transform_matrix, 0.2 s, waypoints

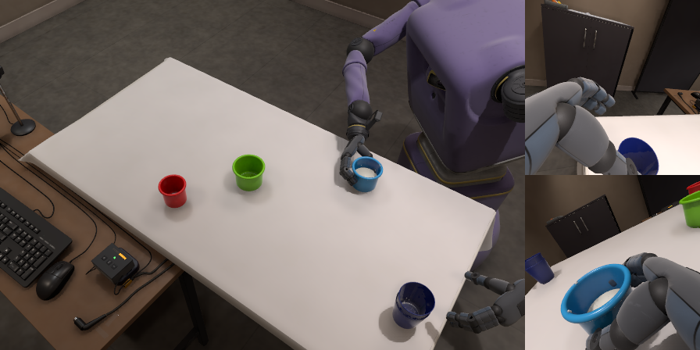R 528 277 37, -31 85 -42, 94 33 -1, 65, tips 17 1 106, 26 82 106, 7 82 106. L 502 721 186, 60 -52 -61, -65 -76 2, 83, tips 16 11 104, 26 -92 107, 7 -92 107. Camera 935 1015 967, -10 -64 -76, -99 16 0
right matrix: -0.132 0.942 -0.308 0.528 0.398 0.335 0.854 0.277 0.908 -0.010 -0.419 0.037; gripper: 0.065; thumb: 0.017 0.001 0.106; index: 0.026 0.082 0.106; middle: 0.007 0.082 0.106
left matrix: 0.471 -0.649 0.598 0.502 -0.383 -0.761 -0.524 0.721 0.795 0.018 -0.607 0.186; gripper: 0.083; thumb: 0.016 0.011 0.104; index: 0.026 -0.092 0.107; middle: 0.007 -0.092 0.107

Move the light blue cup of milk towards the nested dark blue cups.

right gripper: 0.066; thumb: 0.017 -0.003 0.106; index: 0.026 0.086 0.107; middle: 0.007 0.088 0.107
left matrix: 0.471 -0.649 0.598 0.502 -0.383 -0.761 -0.524 0.721 0.794 0.018 -0.607 0.186; thumb: 0.016 0.012 0.104; middle: 0.007 -0.092 0.106
